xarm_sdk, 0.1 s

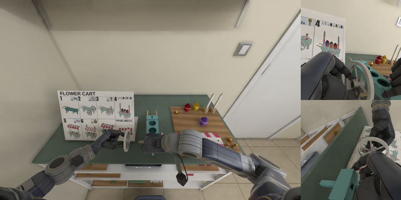R 346 -9 103, 44 0 -90, 0 100 0, 45, tips 16 3 124, 15 82 125, 7 45 63, -10 42 56, -22 41 51. L 367 125 133, 17 -84 -51, -94 1 -34, 7, tips 16 -31 124, 16 -60 125, 7 -45 63, -10 -43 56, -22 -42 51. Base. Head 0 41. Camera 116 1 608, 75 0 -66, 0 -100 0
right.set_servo_cartesian([346.5, -8.5, 102.7, 179.9, 26.0, -179.9])
right.set_gripper_position(402)
right.move_thumb(15.6, 2.9, 124.5)
right.move_index(15.5, 82.0, 125.5)
right.move_middle(6.6, 44.6, 62.6)
right.move_ring(-10.2, 41.7, 56.4)
right.move_little(-21.6, 41.5, 50.9)
left.set_servo_cartesian([367.5, 125.2, 132.9, -146.7, -52.3, -118.0])
left.set_gripper_position(59)
left.move_thumb(15.6, -30.5, 123.9)
left.move_index(15.6, -59.6, 125.4)
left.move_middle(6.5, -44.7, 62.8)
left.move_ring(-10.1, -43.4, 55.7)
left.move_little(-21.9, -41.8, 51.1)
base.move(0.0, 0.0, 0.0)
head.move(0.0, 41.3)

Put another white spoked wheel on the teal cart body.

right.set_servo_cartesian([347.8, -12.5, 109.7, 179.6, 24.0, -180.5])
right.set_gripper_position(266)
right.move_thumb(16.1, 24.8, 123.5)
right.move_index(17.2, 60.3, 122.3)
right.move_middle(6.6, 44.7, 62.5)
right.move_ring(-10.0, 43.5, 55.5)
right.move_little(-21.1, 41.1, 51.2)
left.set_gripper_position(0)
left.move_thumb(17.0, -44.5, 119.9)
left.move_index(17.6, -46.7, 121.3)
left.move_middle(6.5, -44.2, 63.5)
left.move_ring(-10.4, -42.9, 55.8)
left.move_little(-21.2, -40.9, 51.8)
base.move(0.0, 0.1, 0.0)
